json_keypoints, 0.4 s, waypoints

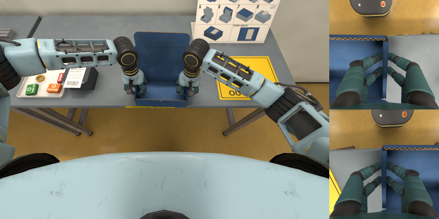R 444 -98 874, -1 0 -100, 3 100 0, 4, tips 19 -10 131, 19 10 131, -19 10 130, -19 -11 131. L 453 124 875, 0 0 -100, 4 100 0, 5, tips 18 12 131, 19 -9 130, -19 -9 131, -19 12 131. Base. Head 0 66. Camera 113 0 1419, 41 0 -91, 0 -100 0
{"right": {"points": [445.4, -98.1, 994.1, 443.9, -110.5, 874.1, 444.6, -86.0, 874.0], "thumb": [18.8, -10.5, 130.9], "index": [18.6, 10.2, 130.8], "middle": [-18.6, 9.9, 130.3], "ring": [-18.6, -10.9, 130.8]}, "left": {"points": [453.2, 124.4, 995.0, 453.6, 136.9, 875.0, 452.7, 112.1, 875.0], "thumb": [18.4, 12.4, 130.5], "index": [18.6, -8.6, 130.1], "middle": [-18.6, -8.5, 130.7], "ring": [-18.6, 12.2, 130.7]}, "base": [0.0, 0.0, 0.000], "head": [0.000, 1.151]}

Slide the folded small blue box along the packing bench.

{"right": {"points": [514.2, -84.6, 994.5, 513.3, -94.5, 874.5, 514.1, -74.5, 874.5], "thumb": [18.8, -1.6, 127.1], "index": [18.6, -2.6, 125.1], "middle": [-18.6, -0.8, 125.2], "ring": [-18.6, 1.4, 125.3]}, "left": {"points": [518.3, 138.1, 994.6, 518.6, 147.8, 874.6, 518.0, 127.8, 874.7], "thumb": [18.4, 5.3, 128.0], "index": [18.6, 2.0, 124.8], "middle": [-18.6, 4.3, 124.9], "ring": [-18.6, -0.6, 125.1]}, "base": [0.2, -0.5, 0.000], "head": [0.000, 1.144]}
